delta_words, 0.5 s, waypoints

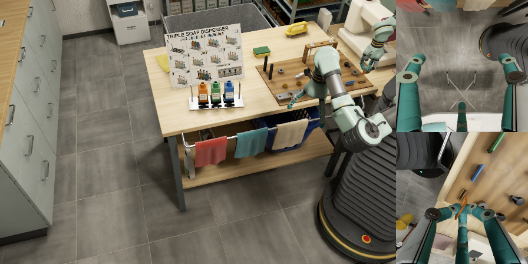R 851 1131 1448, 0 100 0, -26 0 97, 1, tips 0 -10 147, 6 5 147, -5 5 146. L 399 915 934, 0 100 0, 73 0 69, 142, tips 0 82 147, 71 -41 147, -71 -41 147. Base. Camera 1231, -3 74 67, 100 4 0

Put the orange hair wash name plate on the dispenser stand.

R left 1 up 37 away 1 tipaway 0 open 8t500517490i481488486m519487486 L right 0 B500500500
